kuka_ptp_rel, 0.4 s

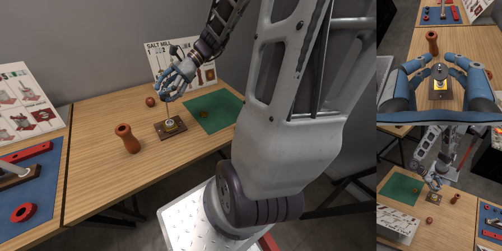R joints 22 13 123 51 78 -49, 694 46 209, 0 82 -57, 100 0 0, 22, tips 18 -21 145, 18 17 144, -18 26 146, -18 -25 146. Torso joints 355. Camera 299 153 483, 57 -31 -76, -48 -88 0

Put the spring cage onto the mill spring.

PTP_REL {A1 0.03, A2 1.06, A3 0.52, A4 0.25, A5 -0.98, A6 -1.27}
GRIP(21.7)
